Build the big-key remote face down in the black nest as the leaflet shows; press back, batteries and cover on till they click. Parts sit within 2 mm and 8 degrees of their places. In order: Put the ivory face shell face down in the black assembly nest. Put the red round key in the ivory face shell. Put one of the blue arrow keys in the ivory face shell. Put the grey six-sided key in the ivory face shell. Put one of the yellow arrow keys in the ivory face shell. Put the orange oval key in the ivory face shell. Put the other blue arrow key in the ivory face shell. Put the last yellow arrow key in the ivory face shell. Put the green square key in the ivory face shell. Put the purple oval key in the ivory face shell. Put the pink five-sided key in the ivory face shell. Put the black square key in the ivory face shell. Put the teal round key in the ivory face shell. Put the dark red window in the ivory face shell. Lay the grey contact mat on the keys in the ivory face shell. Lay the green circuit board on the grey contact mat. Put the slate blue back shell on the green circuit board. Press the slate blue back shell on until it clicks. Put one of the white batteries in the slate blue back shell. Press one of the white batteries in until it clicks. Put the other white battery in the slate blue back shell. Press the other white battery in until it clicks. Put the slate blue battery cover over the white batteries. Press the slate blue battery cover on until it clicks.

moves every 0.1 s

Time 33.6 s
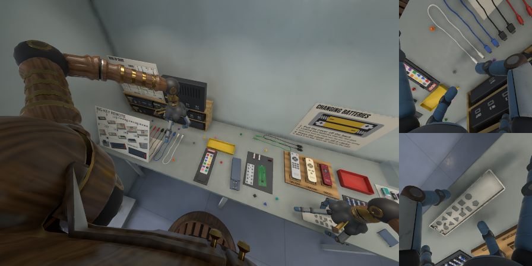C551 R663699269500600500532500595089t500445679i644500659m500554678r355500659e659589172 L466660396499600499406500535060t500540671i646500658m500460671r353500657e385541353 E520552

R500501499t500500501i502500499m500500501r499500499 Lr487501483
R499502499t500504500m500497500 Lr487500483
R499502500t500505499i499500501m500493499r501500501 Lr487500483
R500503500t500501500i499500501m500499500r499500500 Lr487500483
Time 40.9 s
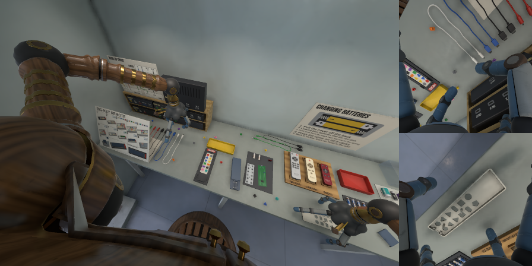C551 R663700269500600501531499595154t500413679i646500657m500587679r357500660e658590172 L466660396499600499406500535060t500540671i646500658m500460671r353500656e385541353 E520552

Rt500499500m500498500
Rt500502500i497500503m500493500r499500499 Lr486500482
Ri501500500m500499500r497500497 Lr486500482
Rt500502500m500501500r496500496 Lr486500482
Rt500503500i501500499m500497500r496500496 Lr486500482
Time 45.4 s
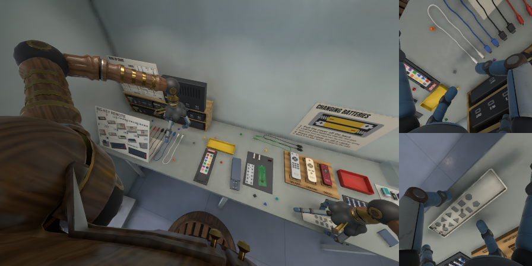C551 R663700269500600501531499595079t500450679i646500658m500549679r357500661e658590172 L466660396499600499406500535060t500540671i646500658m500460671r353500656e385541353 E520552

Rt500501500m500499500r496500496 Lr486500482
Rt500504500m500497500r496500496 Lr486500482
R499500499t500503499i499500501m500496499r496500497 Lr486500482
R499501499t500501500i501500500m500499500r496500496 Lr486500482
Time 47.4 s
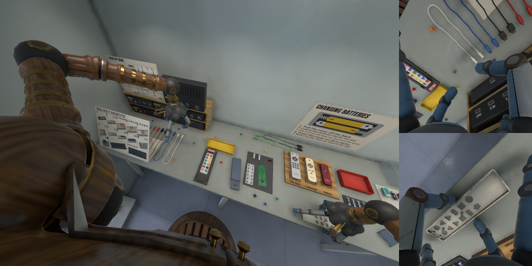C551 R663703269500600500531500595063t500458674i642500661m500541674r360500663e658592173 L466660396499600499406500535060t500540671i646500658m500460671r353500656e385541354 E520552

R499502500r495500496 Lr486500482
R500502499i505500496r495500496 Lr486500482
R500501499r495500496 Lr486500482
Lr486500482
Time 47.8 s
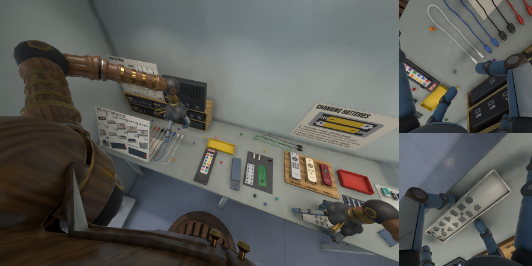C551 R663704269500600500531500595064t500458674i645500658m500542674r355500659e658592173 L466660396499600499406500535060t500540671i646500658m500460671r352500656e385541353 E520552

Ri501500499 Lr486500482
Rm500501500 Lr486500482
Lr486500482
Lr486500482
Rt500499500 Lr486500482
R499501500m500501501 Lr486500482
Lr486500482
R499502500m500499500 Lr486500482
R499503499t500503499i497500502m500495498r503500502 Lr486500482
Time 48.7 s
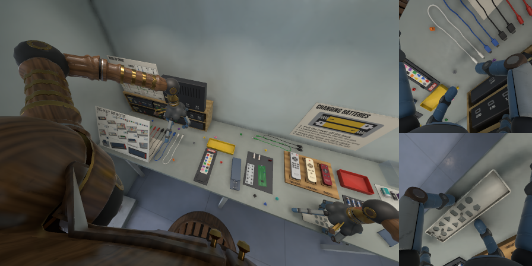C551 R663704269500600500531500595064t500458674i646500657m500541674r354500658e659592173 L466660396499600499406500535060t500540671i646500658m500460671r352500656e385542354 E520552

R499504499t500505499i493500506m500493498r507500506 Lr486500482
R500505500t500505498i493500506m500493497r508500506 Lr486500482
R500505501i492500506r508500506 Lr490500487
Rt500502499i492500506m500498498r508500506 Lr491500489
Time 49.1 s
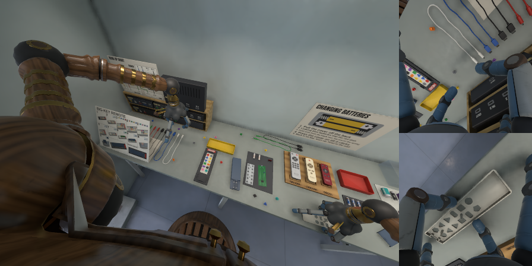C551 R663705269500600499531501595052t500463671i637500664m500535670r363500664e659593174 L467660396499600499406500535060t500540671i646500658m500460671r352500656e385541354 E520552

Rt500502499i492500506r508500505 Lr494500492
Rt500502499i492500505m500498498r508500505 Lr494500492
Rt500501498i492500505m500498498r508500505 Lr496500495
R499502499t500501498i493500504m500498497r507500504 Lr496501495
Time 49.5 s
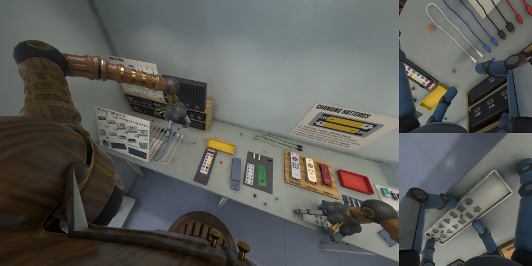C551 R663706269500600499531501595049t500465669i629500670m500534668r372500670e658593174 L467660396500600500406500535060t500540671i646500658m500460671r355500659e385541353 E520552

Rt500501498i493500504r506500504 Lr497501495
Rt500502498i493500504m500498497r506500504 Lr497500495
Rt500502498m500497498 Lr497500495
Rt500502498m500497498 Lr492500492
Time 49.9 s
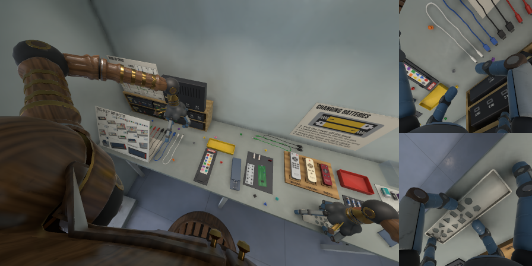C551 R663705269500600500531500595048t500466666i623500674m500533666r377500674e658593173 L467660397500600500406500535060t500540671i646500658m500460671r357500660e385541353 E520552

Rm500497498r502500501 Lr494500495
hold
Lr493500493
Lr497500497
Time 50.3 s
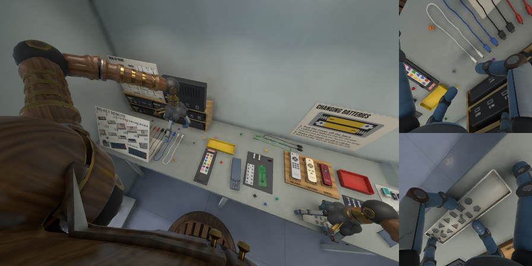C551 R663705269500600500531500595049t500465666i623500674m500533665r377500674e658593173 L467660396500600500406500535060t500540671i646500658m500460671r356500659e385541353 E520552

hold
R500501499i499500501m500498499r502500501 Lr497500497
R499499498t500501500i499500500m500499500r501500500
R499497498t500499501i500500499m500501501r499500500 Lr496500496
R500495499t500497503i502500499m500502503r497500499 Lr497499497
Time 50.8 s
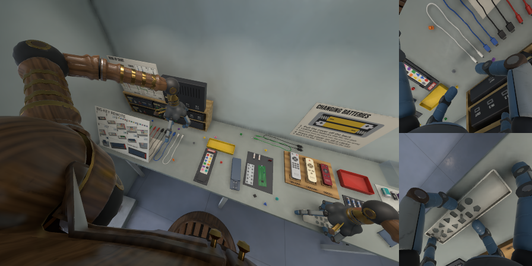C551 R663705268500600500531500595049t500465667i622500674m500533666r377500674e658593173 L467660396500600500406500535060t500540671i646500658m500460671r356500659e385541353 E520552

R501491499t500499501m500501501r498500499 Lr495499496
R501491498t500495505i510500494m500506507r490500494e503492501
R501491498t500497503i515500490m500505504r486500491
R502491499t500494509i516500489m500510511r485500489
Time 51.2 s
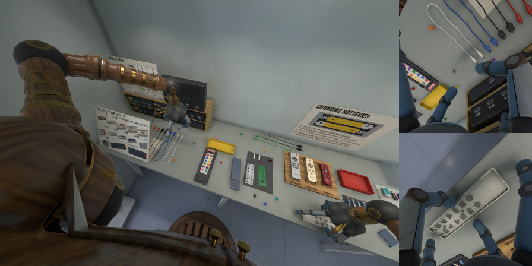C551 R663701268500600500531500595058t500461671i630500669m500539671r368500669e659590172 L467660396499600499406500535060t500540671i646500658m500460671r356500659e385541353 E520552

R502493499t500490507i512500491m500513507r489500492 Lr495500495
R500496499t500490505i509500493m500511506
Rr496500497
Rt500496501i504500497r495500496 Lr494500494
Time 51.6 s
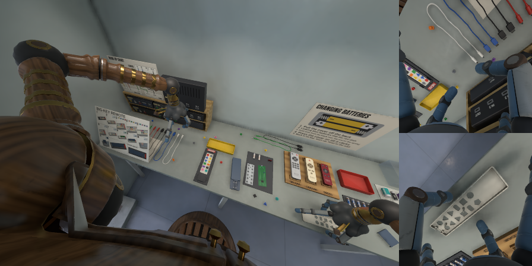C551 R664700268500600500531500595080t500450678i644500659m500551679r360500663e659589172 L467660396499600499406500535060t500540671i646500658m500460671r356500659e385541353 E520552

Rr495500496
Rt500497501m500502500
Rt500488504m500512503 Lr493500493
Rt500472505m500532505r498500498
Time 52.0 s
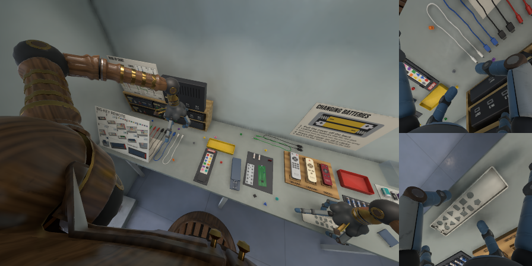C551 R664700268500600500531500595088t500446680i646500658m500554679r355500659e659589172 L467660396499600499406500535060t500540671i646500658m500460671r356500659e385541353 E520552

Rt500456502m500547502 Lr493500492
Rt500457498m500547497 Lr492500492
Rt500472496
Rt500483496 Lr492500491
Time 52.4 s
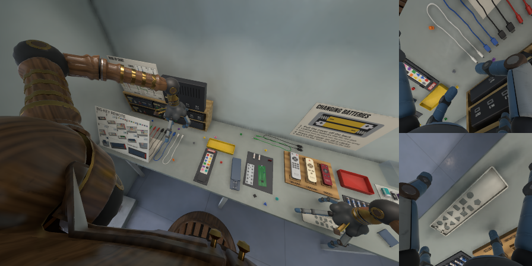C551 R664700268500600500531500595188t500397681i646500658m500605681r354500658e659589172 L467660396499600499406500535060t500540671i646500658m500460671r355500659e385541353 E520552

Rt500491497 Lr492500491
Lr489500488
Lr490500489
Rt500510500m500497499 Lr490500488
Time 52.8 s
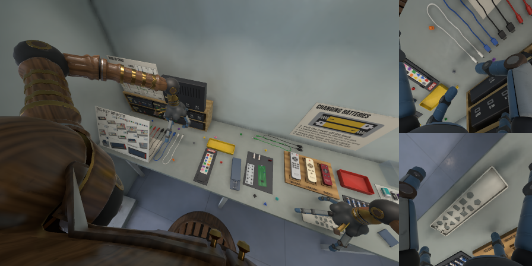C551 R664700268500600500531500595195t500388678i646500658m500609679r354500658e659589172 L467660396499600499406500535060t500540671i646500658m500460671r355500659e385541353 E520552

Rt500509501m500495500 Lr490500488
R500499499500499500500t500510501m500492500 Lr489500487
Rt500510500m500489500 Lr489500486
R499500500m500490500 Lr488500485
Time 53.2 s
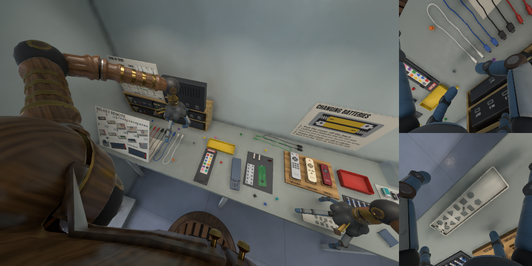C551 R664700268500600500530500595180t500400679i646500658m500601679r354500658e659589172 L467660396499600499406500535060t500540671i646500658m500460671r355500658e385541353 E520552

Rt500498500m500499500 Lr487500484
Rt500493500m500501500 Lr486500483
Rt500499500m500498500 Lr486500482
Rt500504500m500496500 Lr485500481
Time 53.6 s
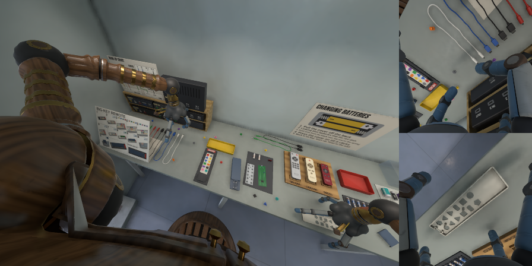C551 R664700268500600500530500595175t500401679i646500658m500596679r354500658e659589172 L466660396499600499406500535060t500540671i646500658m500460671r354500657e385541353 E520552

Rt500507500 Lr487500483
Rt500505500i499500501m500495501r501500501 Lr487500483
Rt500499500i500500499m500501500r500500499 Lr487500483
Rm500500499r500500499 Lr487500483
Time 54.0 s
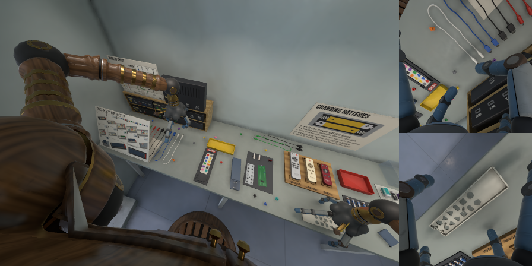C551 R664700268500600500530500595168t500405679i644500659m500593680r355500658e659589172 L466660396499600499406500535060t500540671i646500658m500460671r353500657e385541353 E520552

Rt500502500i499500501m500494500r502500501 Lr487500483
Rt500502499i503500497m500500499r499500500 Lr487500483
Rr500500501 Lr487500483
Rt500503500m500498500r499500500 Lr487500483
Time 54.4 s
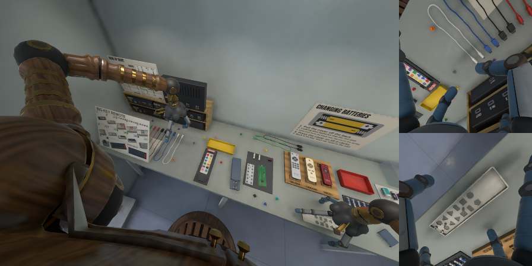C551 R664700268500600500530500595166t500406679i642500661m500592679r354500658e659589172 L466660396499600499406500535060t500540671i646500658m500460671r353500657e385541353 E520552

Rt500505500m500495500 Lr487500483
Lr487500483
Rt500504500m500496500 Lr487500483
Lr487500483
Rt500502500 Lr487500483
Rt500499500m500497500 Lr487500483
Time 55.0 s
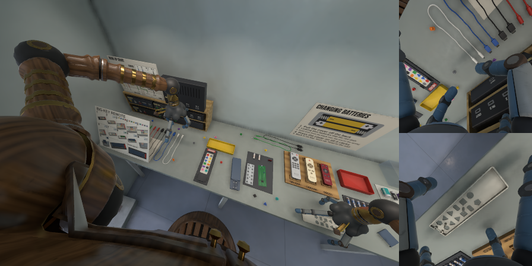C551 R664700268500600500530500595153t500413679i642500661m500586679r354500658e659589172 L466660396499600499406500535060t500540671i646500658m500460671r353500657e385541353 E520552

Rt500503501i502500498m500492501r502500501 Lr487500483
Rt500502500i504500496m500497500r500500499 Lr487500483
Rt500505500m500495500 Lr487500483
Rm500497499 Lr487500483
